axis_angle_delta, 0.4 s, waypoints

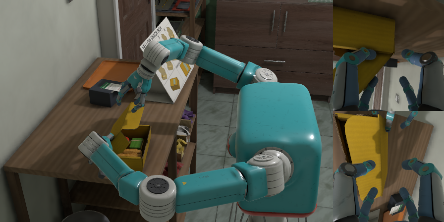R 526 -29 223, 49 4 -87, 67 -65 35, 64, tips 0 -38 123, 39 0 123, 0 39 123, -38 0 123. L 599 82 93, 17 -78 -61, 52 59 -61, 62, tips 0 38 123, 37 0 123, 0 -37 123, -39 0 123. Base. Camera 159 1238 953, 15 -85 -51, -99 -17 -2

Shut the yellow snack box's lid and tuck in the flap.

right position: -0.1 2.0 -0.2; rotation: 0.61 -0.79 0.09 0.3; gripper: 6.4; thumb: 0.0 -0.1 0.0; index: 0.0 0.0 0.0; middle: 0.0 0.0 0.0; ring: 0.0 0.0 0.0
left position: -0.1 -0.1 -0.9; rotation: 0.79 -0.34 -0.50 0.5; gripper: 6.4; thumb: 0.0 0.0 0.0; index: 2.0 0.0 0.1; middle: 0.0 -0.1 0.1; ring: 0.0 0.0 0.0
